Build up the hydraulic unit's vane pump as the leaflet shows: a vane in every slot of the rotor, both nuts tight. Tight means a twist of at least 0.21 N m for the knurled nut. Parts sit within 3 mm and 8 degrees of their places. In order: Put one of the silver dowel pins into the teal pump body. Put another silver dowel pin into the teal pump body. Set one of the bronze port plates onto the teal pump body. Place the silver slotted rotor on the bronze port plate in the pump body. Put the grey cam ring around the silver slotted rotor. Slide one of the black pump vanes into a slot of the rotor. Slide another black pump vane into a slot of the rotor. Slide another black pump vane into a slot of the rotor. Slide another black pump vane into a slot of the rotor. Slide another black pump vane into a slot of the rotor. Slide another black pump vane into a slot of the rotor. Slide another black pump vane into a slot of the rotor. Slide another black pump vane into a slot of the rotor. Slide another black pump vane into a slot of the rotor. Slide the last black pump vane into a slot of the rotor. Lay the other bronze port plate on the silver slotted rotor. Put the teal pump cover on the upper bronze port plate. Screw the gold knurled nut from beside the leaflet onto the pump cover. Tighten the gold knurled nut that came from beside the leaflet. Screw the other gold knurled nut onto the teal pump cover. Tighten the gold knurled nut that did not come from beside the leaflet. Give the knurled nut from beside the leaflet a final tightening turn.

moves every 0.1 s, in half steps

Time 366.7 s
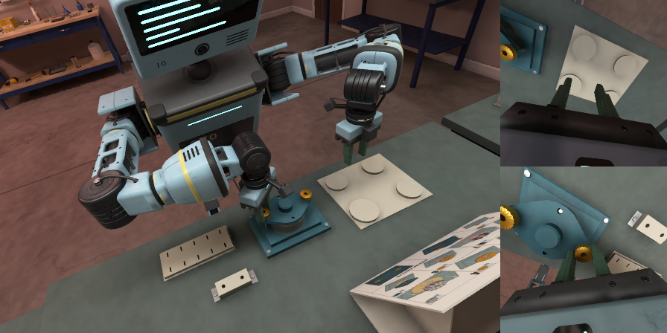C542 R485647359500600500455500411030e410597341 L552635390500600500586500552044e587586458

R500496500500520500500
R500496500500516500500
hold
hold
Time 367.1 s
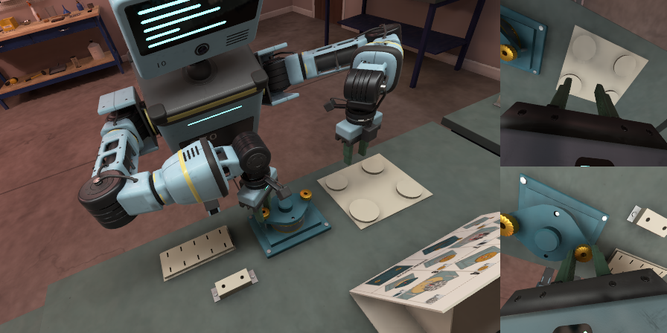C542 R485647359500600500447500415030e410597341 L552635390500600500586500552044e587586458

hold
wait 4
R500496500500506500500
R500496500500510500500
R500496500500514500500
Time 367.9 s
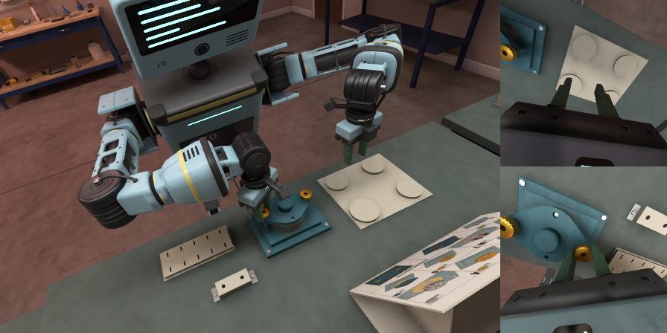C542 R485647359500600500444500417031e410597341 L552635390500600500586500552044e587586458

R500496500500516500500
R500496500500518500500
R500496500500520500500
R500498500498518501500
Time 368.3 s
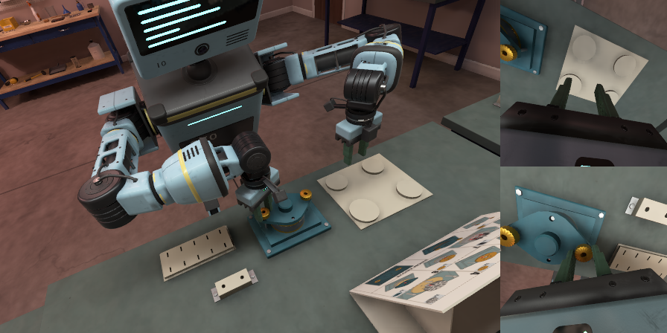C542 R485647359500600500434500425031e410597341 L552635390500600500586500552044e587586458

R500498500498516501500
R500498500500514500500
R500498500500512500500
hold
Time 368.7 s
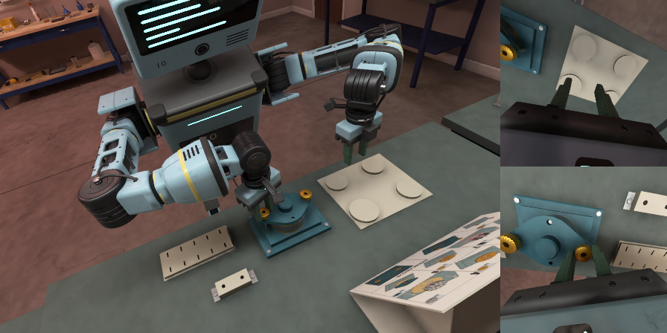C542 R485647359500600500428500431031e411596341 L552635390500600500586500552044e587586458

hold
hold
hold
R499500503
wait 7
R499500503500500500515
hold
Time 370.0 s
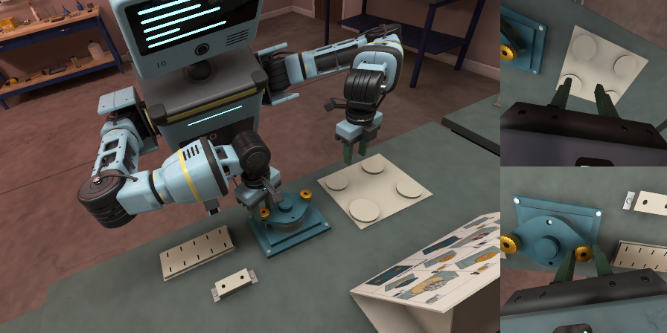C542 R485647359500600500427500431041e410596341 L552635390500600500586500552044e587586458

R500500500
hold
hold
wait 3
R500502500
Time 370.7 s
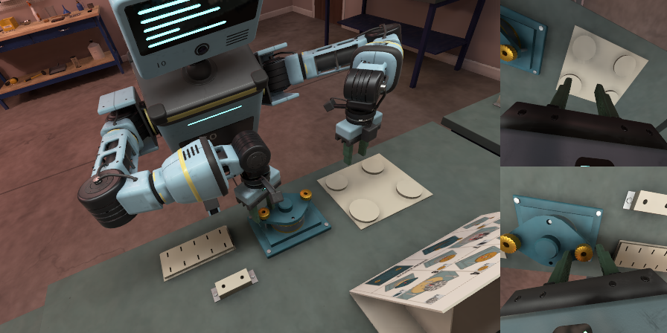C542 R485647359500600500427500431046e411596341 L551635390500600500586500552044e587586458

hold
R500502500
hold
hold
R500498500
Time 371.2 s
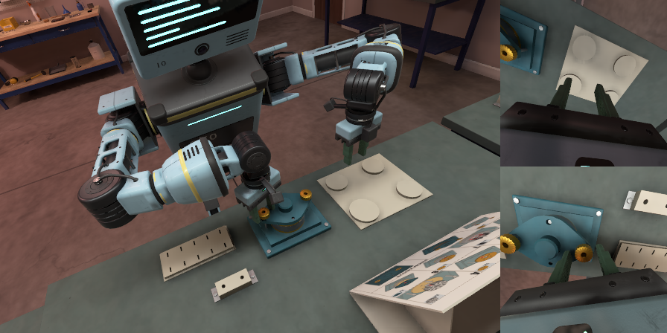C542 R485647359500600500427500431046e411596341 L552635390500600500586500552044e587586458

R500494500
R500484500
R497476499
R492470496
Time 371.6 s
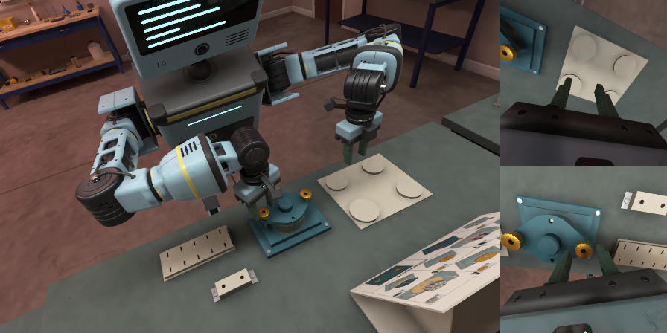C542 R485643359500600500427500431046e410595341 L552635390500600500586500552044e587586458

R483468494
R465468487
R448472481e448480492
R436478477
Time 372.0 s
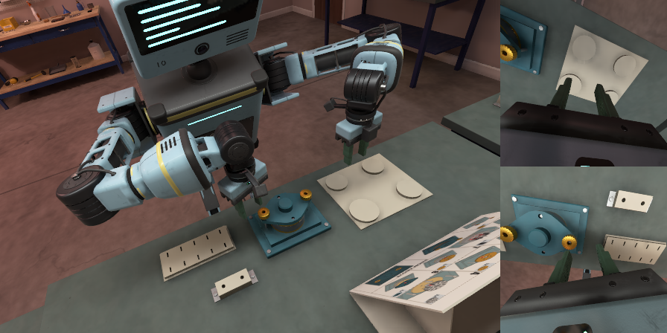C542 R476637356500600499427500431046e403591340 L552634390500600500586500552044e587586458

R431482475
R426486474
R424488475
R424492475
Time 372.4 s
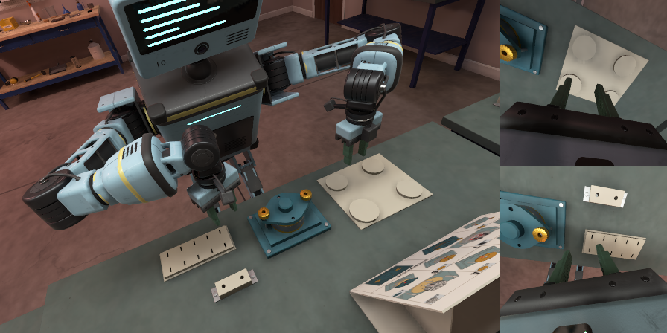C542 R460634351500600499427500431046e387590339 L552635390500600500586500552044e587586458

R424494475
R426492474
R427492476
R437494481
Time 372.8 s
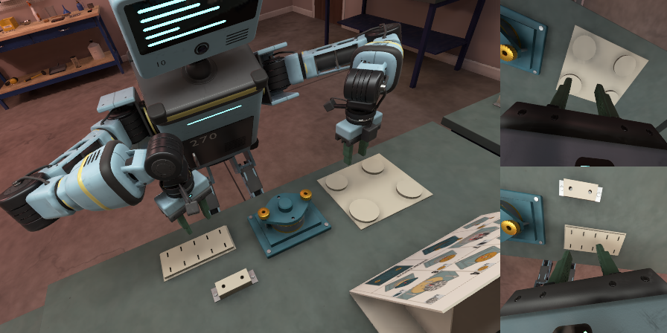C542 R444632345500600499427500431046e370592341 L551635390500600500586500552044e587586458

R451496484
R470496488 L500500500
R485498493
R493500498
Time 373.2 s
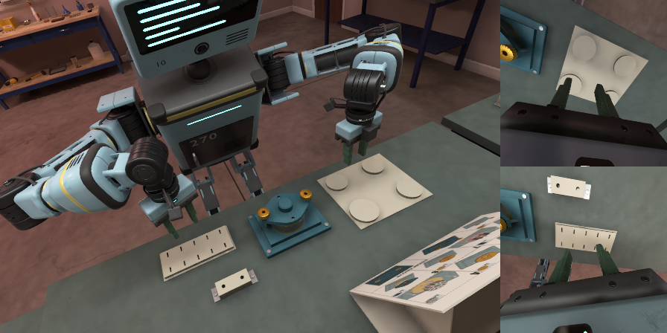C542 R438632343500600500427500431046e363592343 L551635390500600500586500552044e587586458

hold
R500500500
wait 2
L492500496
L482502492
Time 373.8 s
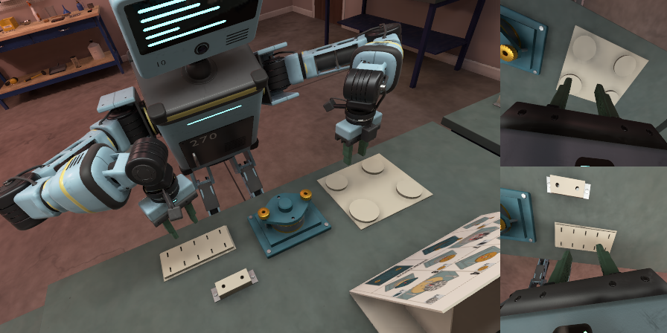C542 R438632343500600500427500431046e363592343 L551634389500600500586500552044e587586457

L463504482
L445506472
L432506466500502500500
L427504463
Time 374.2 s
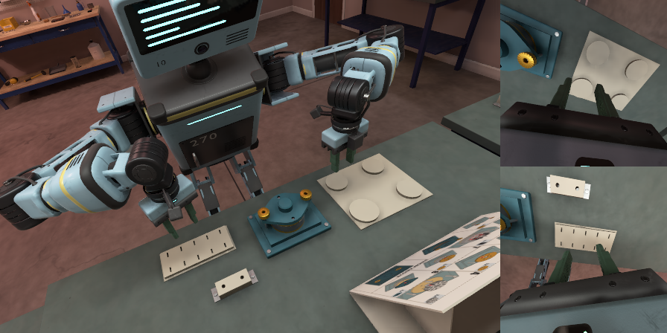C542 R438632343500600500427500431046e363592343 L540636384500600500586499551044e584584447

L427504463
L429506465
L434508467498502501500e469486441
Re498494501 L440508471
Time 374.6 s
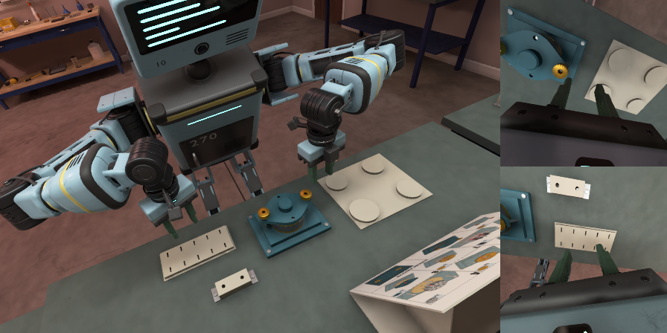C542 R438632343500600500427500431046e363592343 L526637377500600500586499551044e578581432

L451510478
L463514482
L475518486
L481522490
